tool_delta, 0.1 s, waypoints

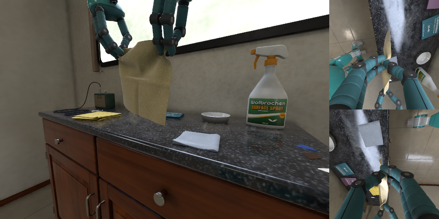R 6 -90 275, -18 96 20, -54 8 -84, 0, tips 0 -3 144, 12 -1 146, -12 3 148. L -122 -108 363, 23 97 0, 66 -16 73, 0, tips 0 5 146, 12 -4 147, -12 -3 146. Head 33 8. Camera 942, 0 14 99, 100 0 0

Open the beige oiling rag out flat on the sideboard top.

R488511502503506500500t500526483i500480488m500476486 L513486508502498481500t500472482i500522487m500521488 E500502
